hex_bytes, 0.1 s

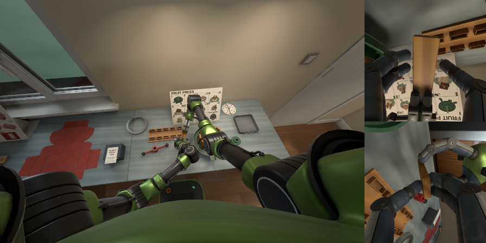R 21 802 399, -27 54 -80, -4 -84 -55, 6, tips 0 -11 144, 12 12 146, -12 12 146. L 2 833 344, 8 79 61, -96 -10 26, 43, tips 0 31 145, 12 -30 147, -12 -30 146. Base. Head -6 59. Camera 950, 0 86 51, 100 0 0

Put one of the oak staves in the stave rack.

800800800800800800FFF8008008008008008008008008007FB8037CF8008008008B8800800800800800800800800800800800800800800
